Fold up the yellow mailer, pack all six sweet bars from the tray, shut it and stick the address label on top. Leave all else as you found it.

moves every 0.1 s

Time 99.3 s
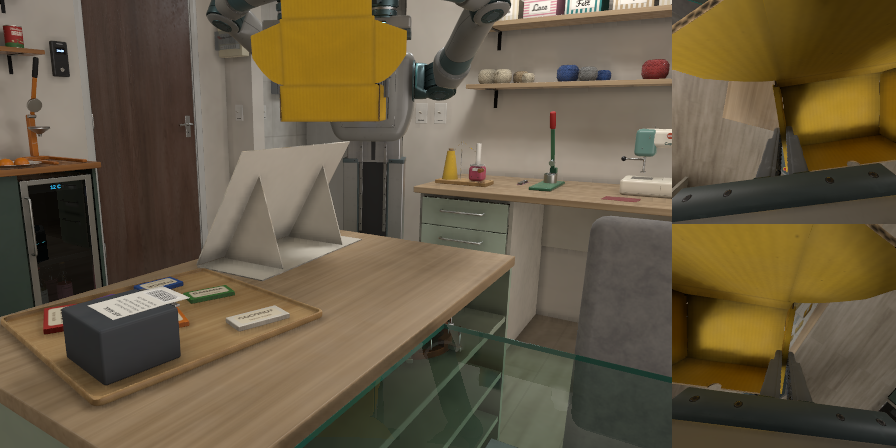C512 R472494579500600500401500516009e423431647 L526494569500600500401500516009e598431615

B500434539
B500436538
R501499501 B500439536
R501499501 B501442534
B500445532
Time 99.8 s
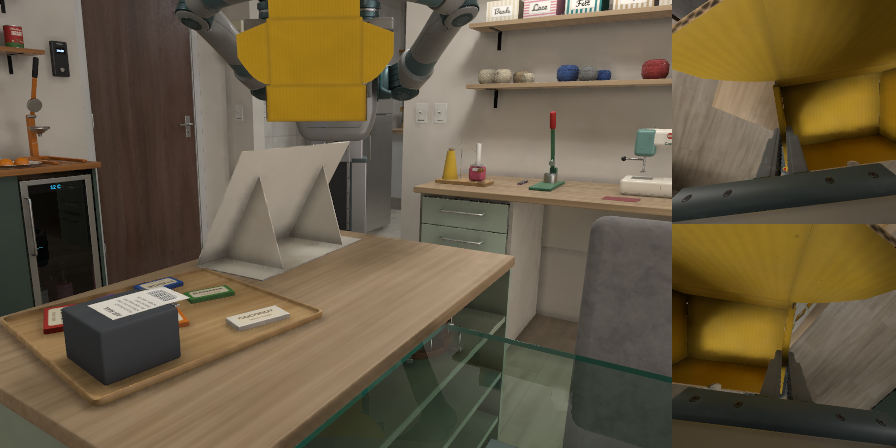C512 R462494577500600500400500503009e403431638 L517494574500600500400500504009e581431630

B500448530
B500452528
B500457526
B500461523
B500465520
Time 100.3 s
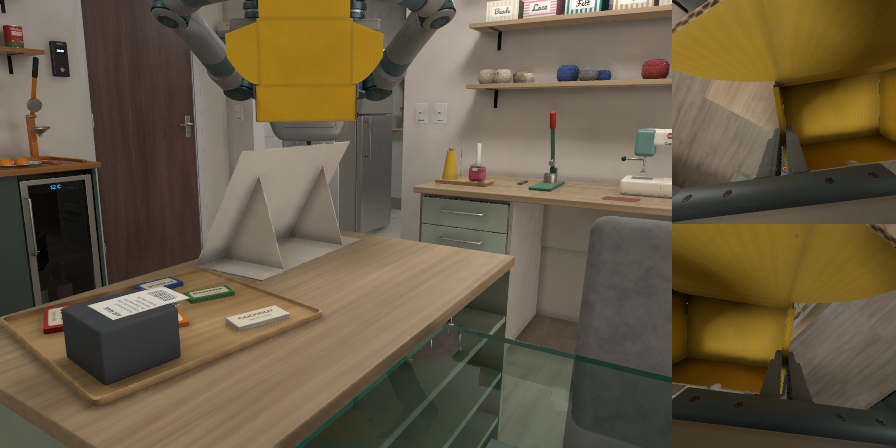C512 R454494574500600500400500493009e390431629 L509494577500600500400500493009e568431640

B500469518
B499473516
B499478513
B500483510
B500488507
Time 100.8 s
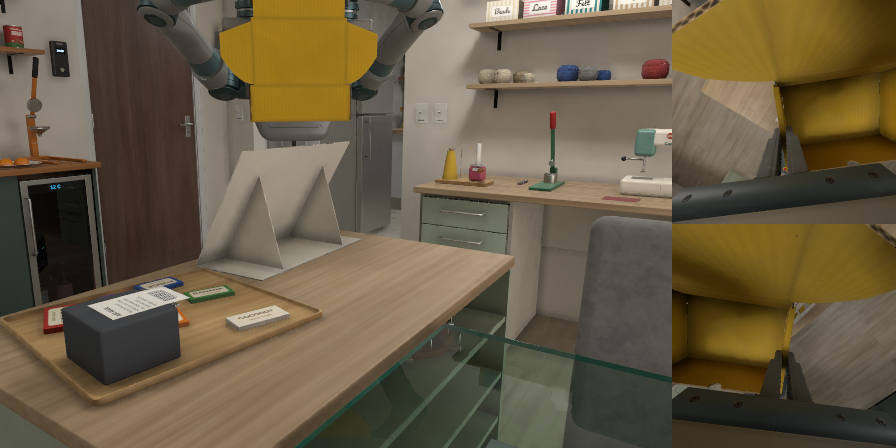C512 R450494573500600500401500488009e383431624 L505494579500600500401500488009e560431644

B500493504
B500497502
B501496503
B503491507
B505484512
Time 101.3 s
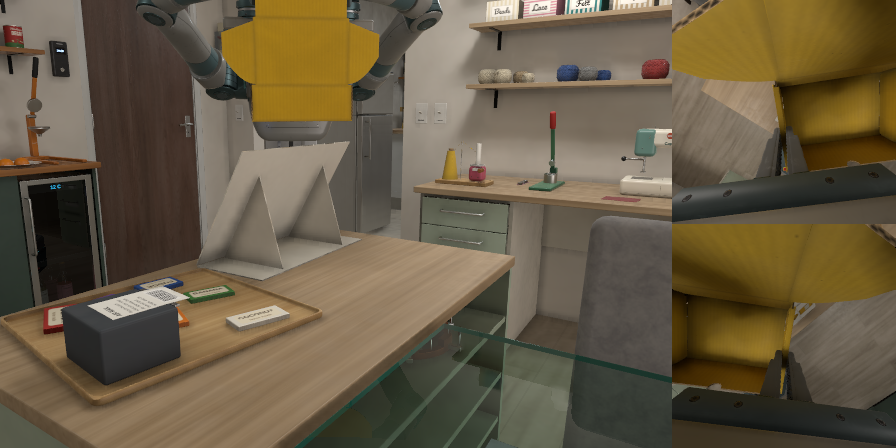C512 R451494572500600500401500486009e381431622 L505494578500600500401500486009e558431645

B507478516
B509472521
B511466525
B513461529
B515456533
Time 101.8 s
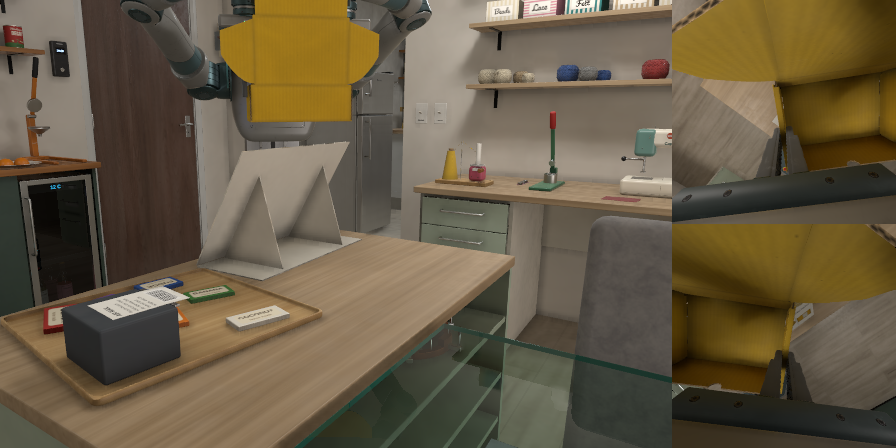C512 R450494564500600500402500478009e377431609 L503494575500600500402500478009e551431646

B516452537
B518447541
B520443543
B521439546
B522436548
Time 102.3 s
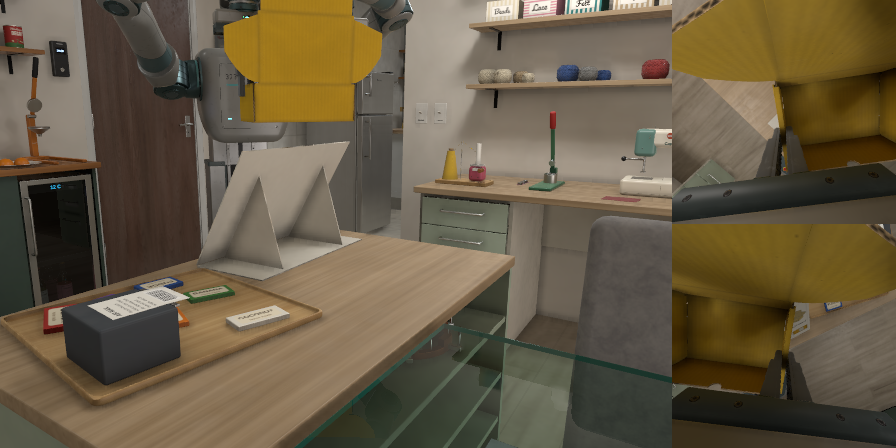C512 R451494549500600500408500462009e371431583 L501494569500600500407500462009e538431647

B523434550
B524432552
B525431553
B525430554
B525430554
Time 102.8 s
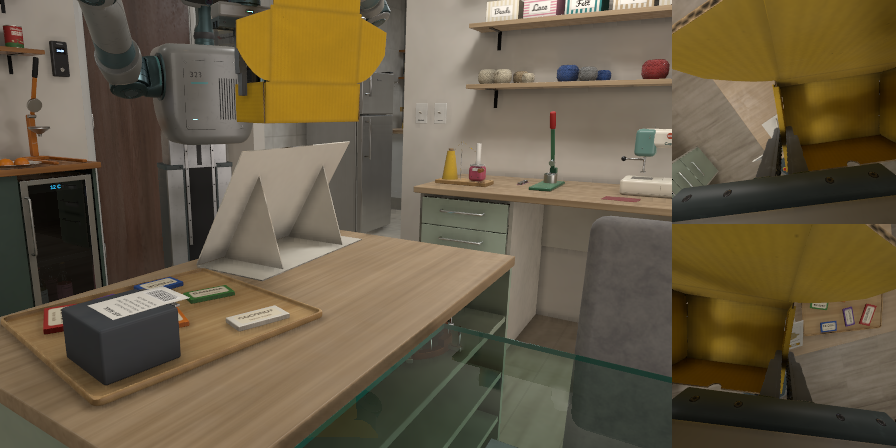C512 R455494532500600500417500445009e370431551 L500494562500600500417500445009e522431645

B525430553
B525430553
B524431552
B524434551
B523436548
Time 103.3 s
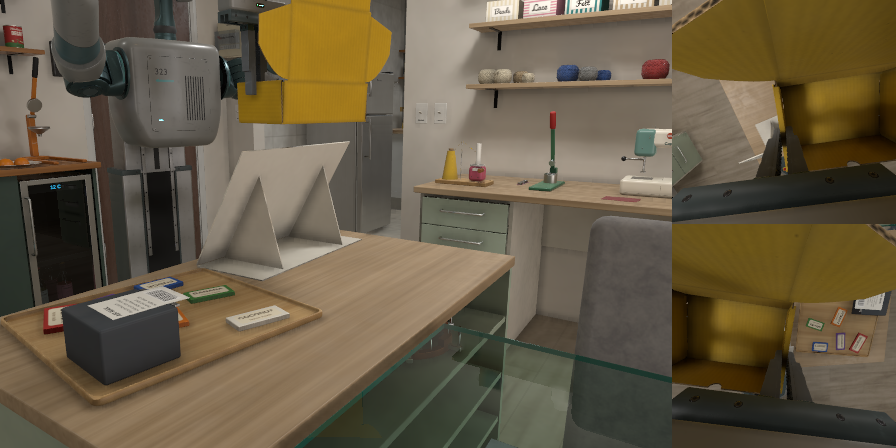C512 R461494516500600500429500430009e375431518 L501494554500600500429500430009e506431640

L500499502500500500500 B521439546
B520442544
B519447541
B517451538
B515455534
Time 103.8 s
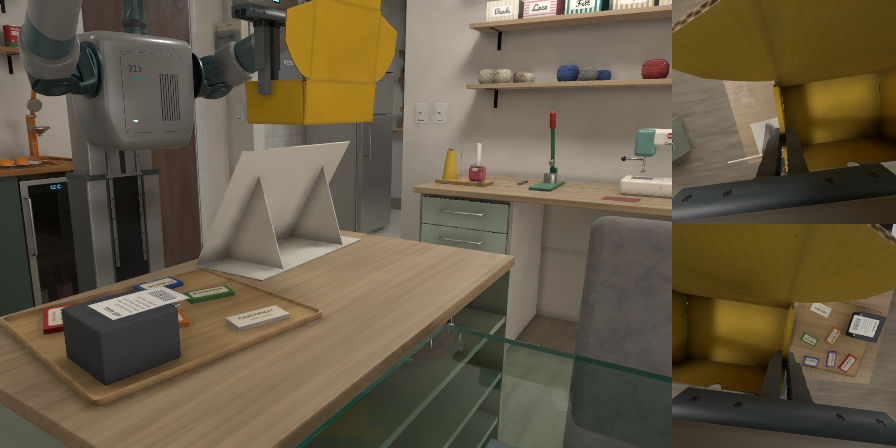C512 R469494504500600500440500420009e384431493 L503494548500600501440500420009e494431634

B513460530
B511466526
B509472522
B507477517
B505483512
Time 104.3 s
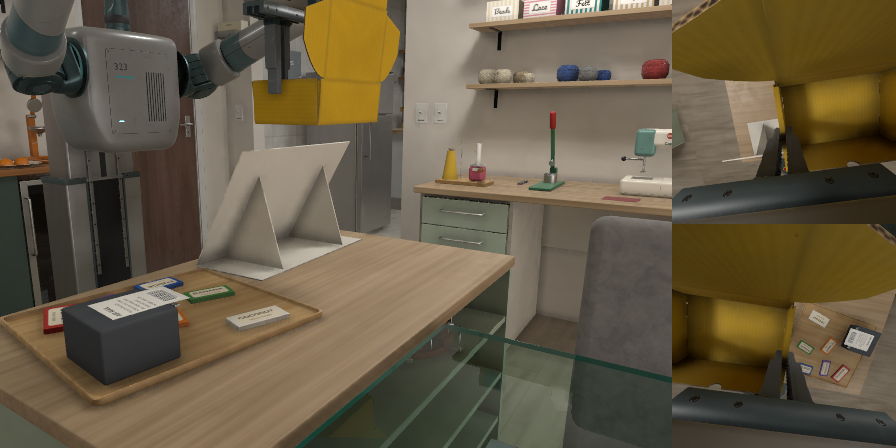C512 R474494499500600500447500415009e391431479 L504494545500600501447500415009e487430629

B503489508
hold
hold
hold
hold
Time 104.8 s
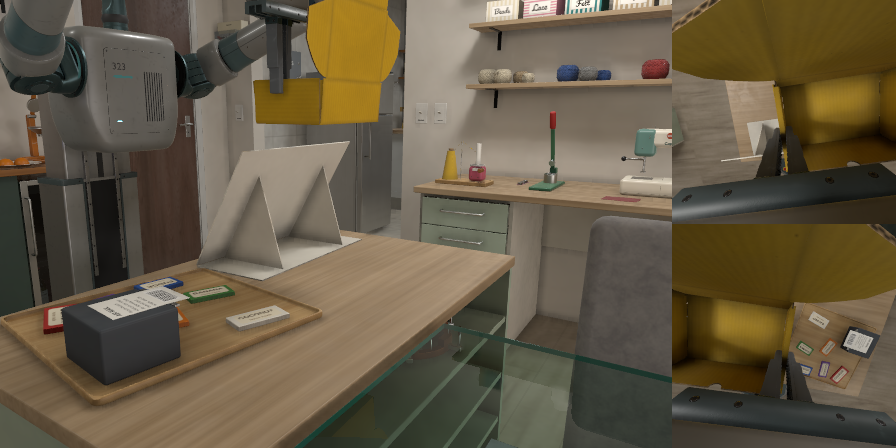C512 R475494499500600500448500414009e392431477 L504494545500600500448500415009e486430628

hold
hold
hold
hold
hold
B501500500
